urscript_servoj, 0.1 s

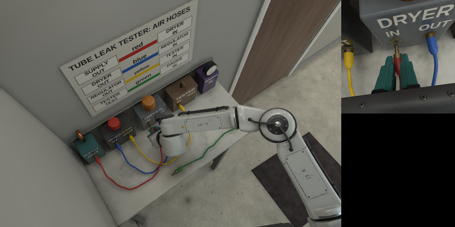R joints 19 102 -114 78 -114 51 75, 1002 157 59, 65 0 -76, -1 -100 0, 14. Torso joints 413. Camera 626 328 1041, 37 -25 -90, -58 -82 -1
servoj([0.3310, 1.7800, -1.9967, 1.3543, -1.9877, 0.8879, 1.3088])
rq_move(216)
set_torso([0.413])

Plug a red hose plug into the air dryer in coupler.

servoj([0.3257, 1.7746, -1.9945, 1.3334, -1.9798, 0.8837, 1.2916])
rq_move(255)
